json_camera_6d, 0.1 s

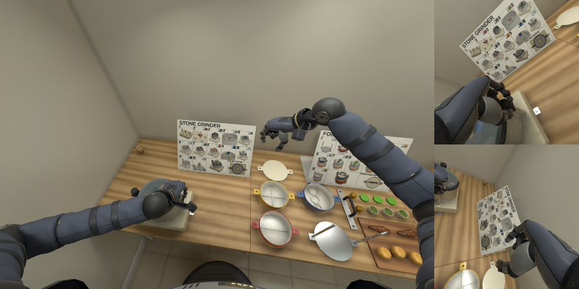R 200 -3 606, 0 66 75, -71 -53 47, 27, tips 14 18 124, 15 75 126, 6 44 74, -10 40 66, -22 39 60. L -147 225 676, 0 66 75, -14 75 -65, 4, tips 12 -33 125, 24 -59 124, 7 -45 70, -10 -42 62, -22 -40 56. Base. Head 0 49. Camera 830, 0 -66 -75
{"right": {"position": [0.200, -0.003, 0.606], "rotation": [-0.703, 0.534, -0.469, -0.711, -0.526, 0.467], "gripper": 0.027, "thumb": [0.014, 0.018, 0.124], "index": [0.015, 0.075, 0.126], "middle": [0.006, 0.044, 0.074], "ring": [-0.010, 0.040, 0.066], "little": [-0.022, 0.039, 0.060]}, "left": {"position": [-0.147, 0.225, 0.676], "rotation": [0.990, 0.104, -0.096, -0.141, 0.746, -0.651], "gripper": 0.004, "thumb": [0.012, -0.033, 0.125], "index": [0.024, -0.059, 0.124], "middle": [0.007, -0.045, 0.070], "ring": [-0.010, -0.042, 0.062], "little": [-0.022, -0.040, 0.056]}, "base": [0.000, 0.000, 0.000], "head": [0.001, 0.849]}

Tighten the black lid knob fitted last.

{"right": {"position": [0.199, -0.003, 0.607], "rotation": [-0.703, 0.534, -0.469, -0.711, -0.525, 0.468], "gripper": 0.027, "thumb": [0.014, 0.017, 0.124], "index": [0.015, 0.075, 0.126], "middle": [0.006, 0.044, 0.074], "ring": [-0.010, 0.040, 0.065], "little": [-0.022, 0.040, 0.059]}, "left": {"position": [-0.150, 0.224, 0.679], "rotation": [0.990, 0.105, -0.092, -0.140, 0.747, -0.650], "gripper": 0.000, "thumb": [0.009, -0.049, 0.122], "index": [0.024, -0.048, 0.121], "middle": [0.007, -0.045, 0.069], "ring": [-0.010, -0.042, 0.063], "little": [-0.022, -0.040, 0.056]}, "base": [0.000, 0.000, 0.000], "head": [-0.001, 0.848]}
